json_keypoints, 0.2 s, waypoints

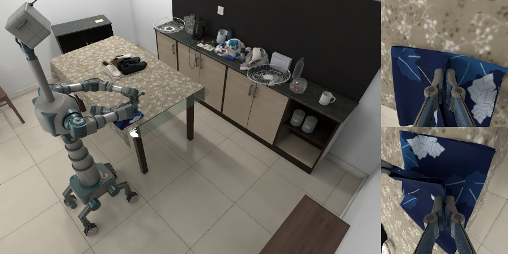R 393 63 821, 65 0 -76, -74 -23 -63, 2. L 588 60 827, 15 35 -93, 2 -94 -35, 2. Base. Camera -222 -1439 2235, 49 50 -71, 71 -70 0
{"right": {"points": [315.0, 62.5, 912.6, 401.1, 65.2, 828.3, 384.7, 60.1, 814.3]}, "left": {"points": [570.4, 18.1, 938.4, 588.7, 49.2, 823.4, 588.3, 70.1, 831.1]}, "base": [0.0, 0.0, 0.000]}

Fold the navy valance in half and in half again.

{"right": {"points": [315.8, 34.0, 893.1, 401.0, 35.4, 808.0, 385.2, 33.3, 794.7]}, "left": {"points": [565.7, -18.2, 924.1, 589.0, 22.3, 813.1, 588.3, 40.5, 821.4]}}
